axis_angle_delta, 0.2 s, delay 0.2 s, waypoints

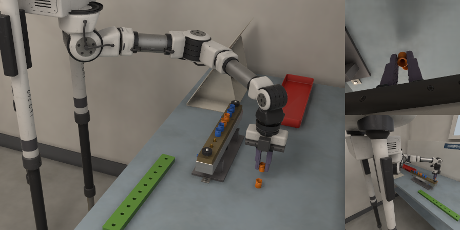R 824 -16 53, 1 1 -100, 100 -2 1, 17. Base. Camera 919 -1130 797, -28 83 -47, 94 34 3

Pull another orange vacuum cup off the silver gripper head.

position: 0.0 0.0 -2.8; rotation: -0.86 0.04 -0.50 0.6; gripper: 0.0
base: 0.0 0.1 0.0
